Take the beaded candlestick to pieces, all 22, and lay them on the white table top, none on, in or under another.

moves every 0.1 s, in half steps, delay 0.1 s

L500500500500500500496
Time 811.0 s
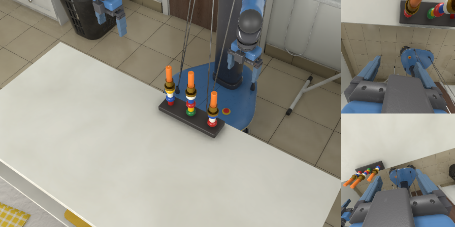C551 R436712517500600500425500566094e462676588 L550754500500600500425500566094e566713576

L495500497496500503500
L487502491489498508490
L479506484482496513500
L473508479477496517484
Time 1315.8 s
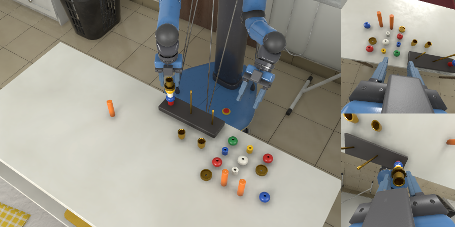C551 R483766501500600500401500516045e485713581 L551766474460570441417500556054e569755582

R498500499500560500500
R500498500500546500500
R499498502500520500500
hold
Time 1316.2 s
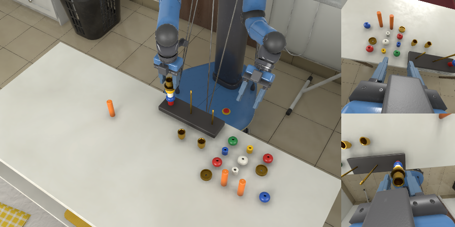C551 R483766501499600500415500552045e485713581 L551766474460570441417500556054e569755582

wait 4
R502500501
hold
R500500500
hold
hold
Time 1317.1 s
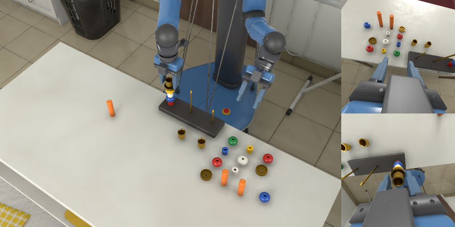C551 R483766501499600500415500552045e485713581 L551766474460570441417500556054e569755582

R500498500500500500495
hold
hold
R500500500498500499505
R500500500498500499505
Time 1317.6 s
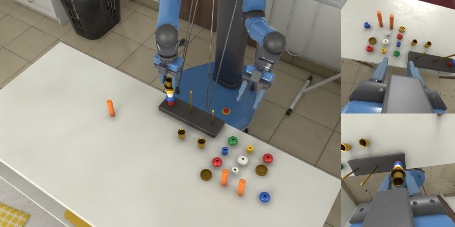C551 R483766501500600499415500552039e485713581 L551766474460570441417500556054e569755582

R499500502500500500505
R502500501500500500505
R502500501500500500505
R500500500500500500505
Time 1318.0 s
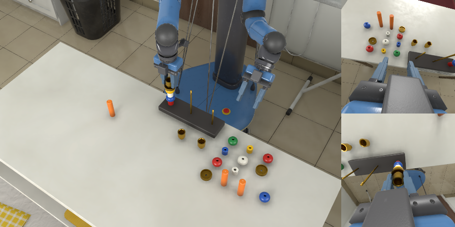C551 R483766501500600499415500552030e485714581 L551766474460570441417500556054e569755582

hold
hold
hold
R500500500500500500505
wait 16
R500500500500482500500
R500500500500452500500
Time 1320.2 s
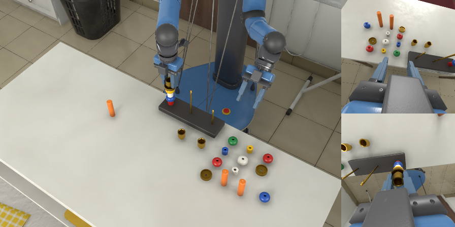C551 R483766501500600499412500547029e485714581 L551766474460570441417500556054e569755582

R500500500500430500500
R500500500500424500500
R500500500500422500500
R500500500500422500500
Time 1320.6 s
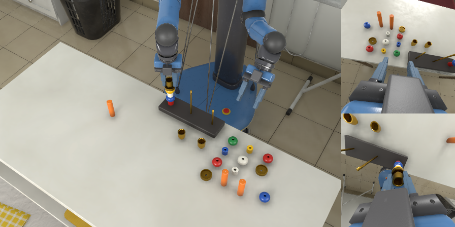C551 R483766501500600499400500492029e485714581 L551766474460570441417500556054e569755582

R500500500500422500500
R500500500500424500500
R500500500500424500500
R500500500500422500500
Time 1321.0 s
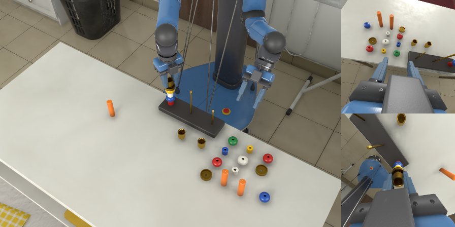C551 R483766501501600500427500432029e485713581 L551766474460570441417500556054e569755582

R500500500500422500500
R500500500500424500500
R500500500499424502500
R500500500499422502500
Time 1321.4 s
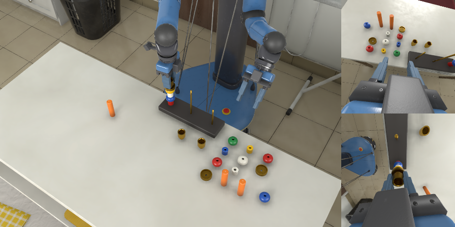C551 R483766501501600500470500404029e485713581 L551766474460570441417500556054e569755582

R500500500500422500500
R500500500500422500500
R500500500500422500500
R500500500500424500500
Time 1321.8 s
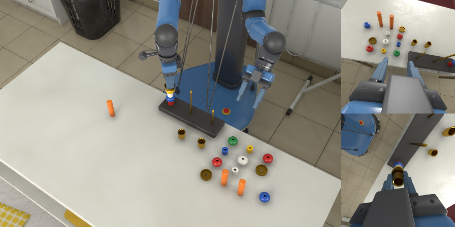C551 R483766501501600500530500405029e485713581 L551766474460570441417500556054e569755582

R500500500500424500500
R500500500500422500500
R500500500500422500500
R500500500500440500500
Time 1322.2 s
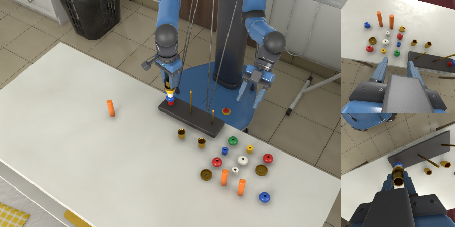C551 R483766501500600501579500438029e485713580 L551766474460570441417500556054e569755582

R500500500500474500500
hold
hold
hold
R500498500
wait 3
R500496500
hold
R500500500
hold
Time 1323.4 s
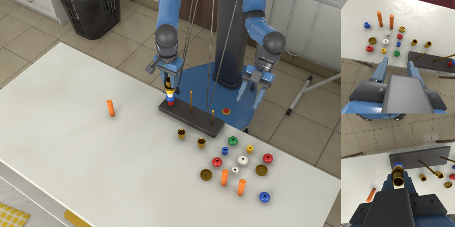C551 R483766501500600501585500448029e485713581 L551766474460570441417500556054e569755582

hold
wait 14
R500500500500500500516
hold
hold
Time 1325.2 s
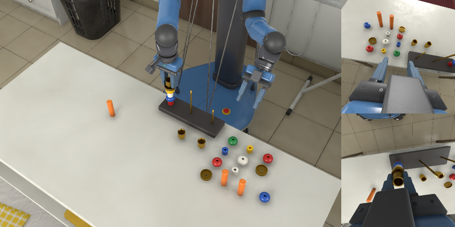C551 R483766501500600501585500447030e485713580 L551766474460570441417500556054e569755582

hold
hold
hold
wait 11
R500498500500508500500
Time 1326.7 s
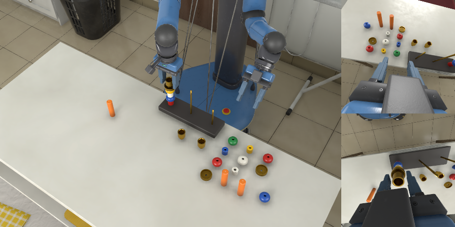C551 R483766501500600501585500447045e485713580 L551766474460570441417500556054e569755582

R500498500500530500500
R500500500500550500500
R501500503500560500500
R501500503500560500500
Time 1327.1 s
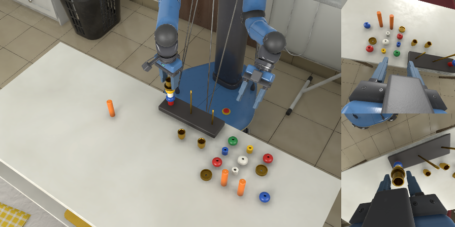C551 R483766501500600501563500422045e485713581 L551766474460570441417500556054e569755582

R500500500500560500500
R500498500500560500500
R500498500500560500500
R500500500500560500500
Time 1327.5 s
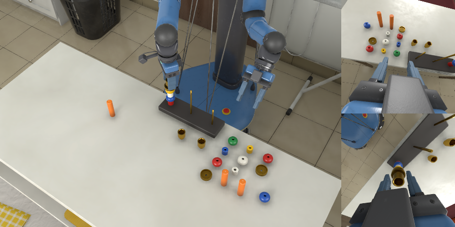C551 R483766501501600500521500402045e485713581 L551766474460570441417500556054e569755582

R500500500500558500500
R502500501500558500500
R502500501500560500500
R500500500500560500500
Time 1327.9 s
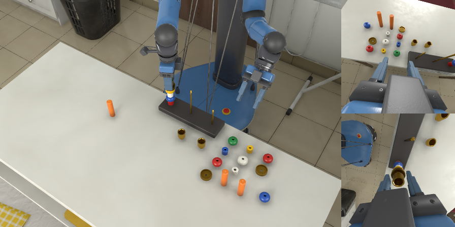C551 R483766501501600500475500403045e485713581 L551766474460570441417500556054e569755582

R500498500500560500500
R499498502500560500500
R499500502500560500500
R500500500500560500500
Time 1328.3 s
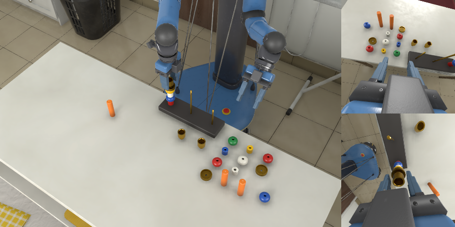C551 R483766501501600499434500425045e485714581 L551766474460570441417500556054e569755582

R500500500500560500500
R500498500500558500500
R500498500500558500500
R500500500500560500500
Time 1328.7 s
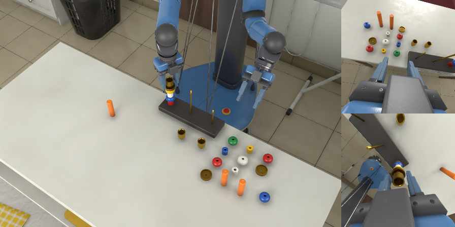C551 R483766501500600499408500462045e485714581 L551766474460570441417500556054e569755582

R500500500500560500500
R500500500500560500500
R500498500500560500500
R500498500500560500500
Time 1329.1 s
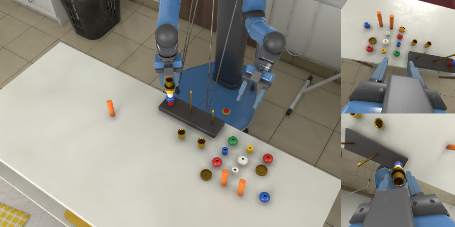C551 R483766501500600499400500508045e485713581 L551766474460570441417500556054e569755582

R500500500500558500500
R500500500500558500500
R500500500500552500500
R499500502500530500500
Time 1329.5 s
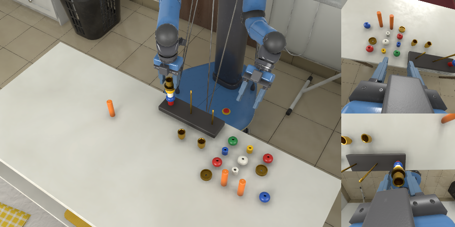C551 R483766501499600500413500549045e485713581 L551766474460570441417500556054e569755582

hold
hold
R500498500
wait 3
R500500500500500500495
hold
hold
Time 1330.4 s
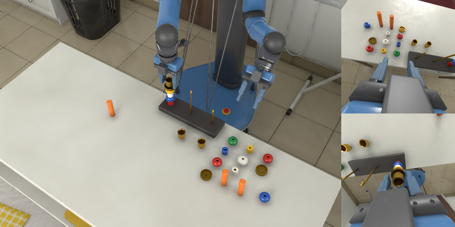C551 R483766501499600500415500553045e485713581 L551766474460570441417500556054e569755582

hold
R502500501500500500495
hold
R500498500500500500495
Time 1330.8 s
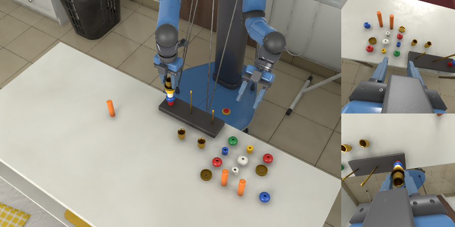C551 R483766501499600500415500553035e485713581 L551766474460570441417500556054e569755582

hold
R500500500498500499495
hold
R500500500500500500500
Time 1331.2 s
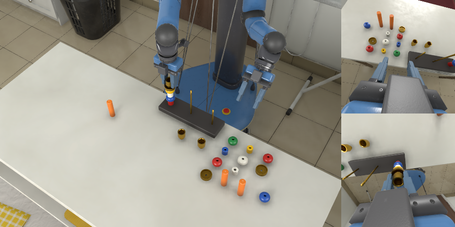C551 R483766501500600499415500553029e485713581 L551766474460570441417500556054e569755582

hold
R500500500500500500505
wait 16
R500500500500490500500
R500500500500460500500
R500500500500434500500
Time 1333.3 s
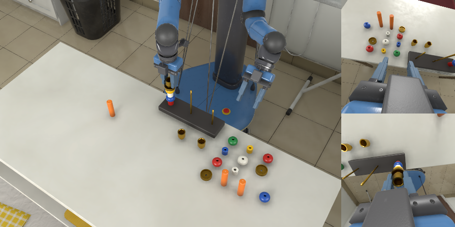C551 R483766501500600499411500546029e485713581 L551766474460570441417500556054e569755582

R500500500500424500500
R500500500500422500500
R500500500500422500500
R500500500500424500500
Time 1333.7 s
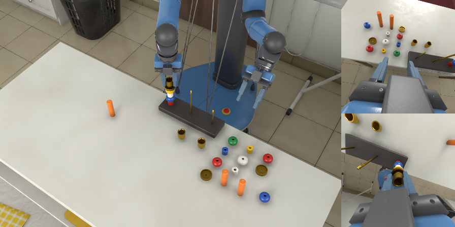C551 R483766501500600499401500489029e485713581 L551766474460570441417500556054e569755582

R500500500500424500500
R500500500500422500500
R500500500500422500500
R500500500500424500500
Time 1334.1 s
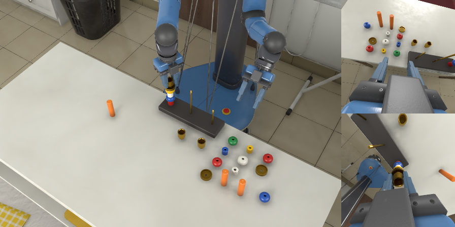C551 R483766501501600499424500435029e485713581 L551766474460570441417500556054e569755582

R499500502500424500500
R499500502500422500500
R500500500500422500500
R500500500499424502500
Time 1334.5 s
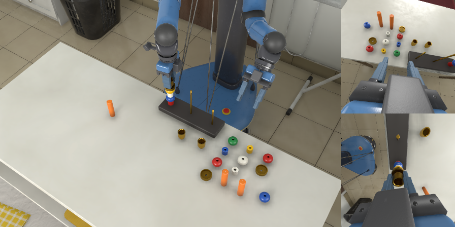C551 R483766501501600500473500404029e485713581 L551766474460570441417500556054e569755582

R500500500499422502500
R500500500500422500500
R499500502500424500500
R499500502500424500500
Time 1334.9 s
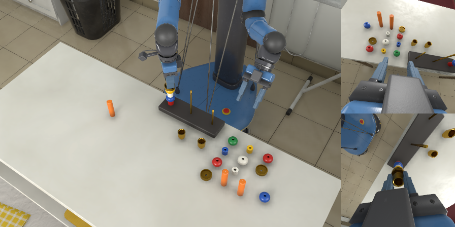C551 R483766501501600500532500405029e485713581 L551766474460570441417500556054e569755582

R499500502500422500500
R500500500500422500500
R500500500500432500500
R500500500500462500500
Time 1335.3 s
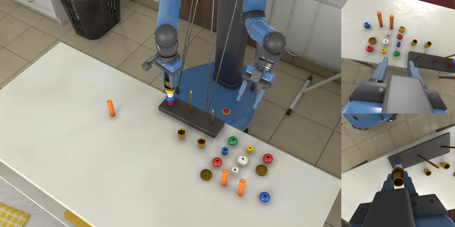C551 R483766501500600501579500439029e485713581 L551766474460570441417500556054e569755582

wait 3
R500498500
hold
R500496500
hold
R500500500
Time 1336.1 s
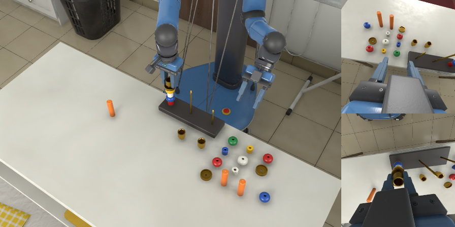C551 R483766501500600501585500447029e485713581 L551766474460571441417500556054e569755582

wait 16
R500500500500500500516
hold
hold
hold
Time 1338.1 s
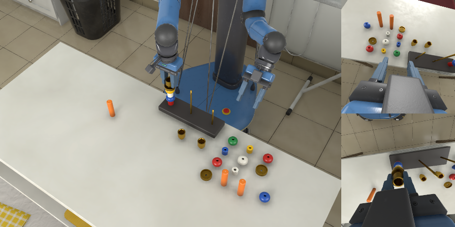C551 R483766501500600501585500447029e485713581 L551766474460570441417500556054e569755582

hold
hold
hold
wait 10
R500498500500506500500
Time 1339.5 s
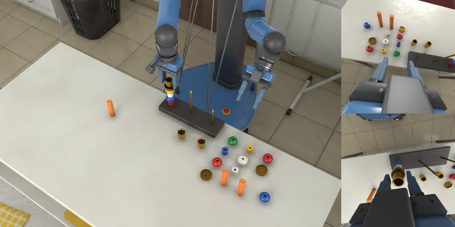C551 R483766501500600501585500447045e485713581 L551766474460570441417500556054e569755582

R500498500500528500500
R500500500500550500500
R500500500500558500500
R499500502500560500500
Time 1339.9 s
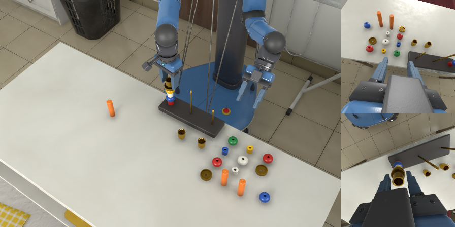C551 R483766501501600501564500423045e485713581 L551766474460570441417500556054e569755582

R499500502500560500500
R500500500500560500500
R502498501500560500500
R502498501500560500500
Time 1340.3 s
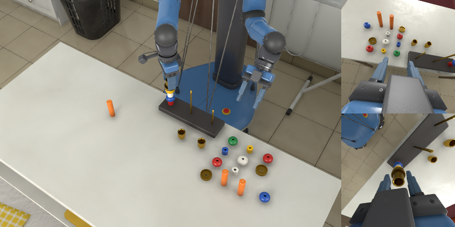C551 R483766501501600500522500403045e485713581 L551766474460570441417500556054e569755582

R500500500500560500500
R500500500500558500500
R500500500500558500500
R500500500500560500500
